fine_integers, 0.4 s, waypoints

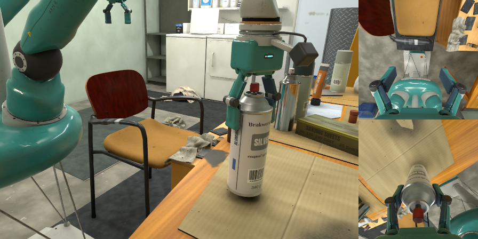R 119 -722 930, 0 0 -100, -87 50 0, 65. L 528 -9 1078, 0 0 -100, 0 -100 0, 96. Camera -330 -864 1087, 79 51 -33, 55 -84 1
11893,-72197,92955,-15721,27199,-40,6487,52753,-857,107752,-31415,-15,-14,9600

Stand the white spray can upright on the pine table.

11878,-72199,92155,-15700,27213,-44,5553,52745,-840,107800,-31413,-15,-20,9600
